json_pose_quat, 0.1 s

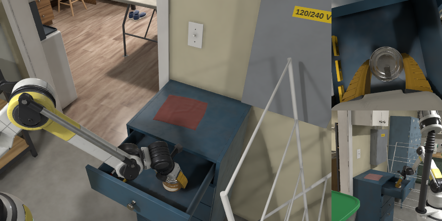R 702 53 21, 27 26 -93, 71 -71 0, 77. Camera 496 -631 982, 19 74 -64, 97 -26 -1
{"arm": {"position": [0.702, 0.053, 0.021], "rotation": [0.072, -0.906, -0.377, -0.177], "gripper": 0.077}}

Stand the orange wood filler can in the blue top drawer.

{"arm": {"position": [0.702, 0.053, 0.020], "rotation": [0.073, -0.907, -0.377, -0.175], "gripper": 0.098}}
